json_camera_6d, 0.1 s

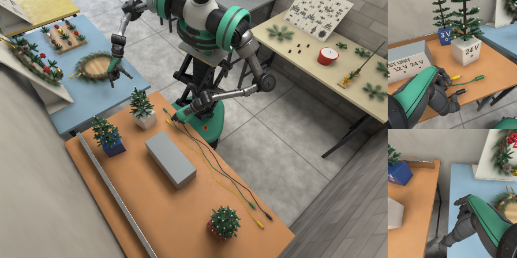R -415 -272 1194, 37 74 56, -90 43 2, 72, tips 15 -12 123, 16 105 124, 6 44 74, -10 40 66, -22 39 60. L -88 -72 1166, -31 17 94, 77 -54 35, 14, tips 17 -26 106, 17 -67 108, 6 -43 74, -10 -40 67, -21 -39 59. Base. Camera 1776, 2 -52 -85
{"right": {"position": [-0.415, -0.272, 1.194], "rotation": [0.226, 0.518, -0.825, -0.903, 0.429, 0.022], "gripper": 0.072, "thumb": [0.015, -0.012, 0.123], "index": [0.016, 0.105, 0.124], "middle": [0.006, 0.044, 0.074], "ring": [-0.010, 0.040, 0.066], "little": [-0.022, 0.039, 0.060]}, "left": {"position": [-0.088, -0.072, 1.166], "rotation": [-0.563, -0.825, -0.042, 0.765, -0.540, 0.351], "gripper": 0.014, "thumb": [0.017, -0.026, 0.106], "index": [0.017, -0.067, 0.108], "middle": [0.006, -0.043, 0.074], "ring": [-0.010, -0.040, 0.067], "little": [-0.021, -0.039, 0.059]}, "base": [0.000, 0.000, 0.000]}

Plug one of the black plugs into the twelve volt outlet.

{"right": {"position": [-0.415, -0.272, 1.194], "rotation": [0.226, 0.518, -0.825, -0.903, 0.429, 0.022], "gripper": 0.072, "thumb": [0.015, -0.012, 0.123], "index": [0.016, 0.106, 0.124], "middle": [0.006, 0.044, 0.075], "ring": [-0.010, 0.040, 0.066], "little": [-0.021, 0.039, 0.059]}, "left": {"position": [-0.088, -0.072, 1.166], "rotation": [-0.564, -0.825, -0.043, 0.765, -0.541, 0.351], "gripper": 0.012, "thumb": [0.018, -0.027, 0.106], "index": [0.018, -0.064, 0.107], "middle": [0.006, -0.044, 0.074], "ring": [-0.010, -0.041, 0.066], "little": [-0.021, -0.039, 0.059]}, "base": [0.000, 0.000, 0.000]}
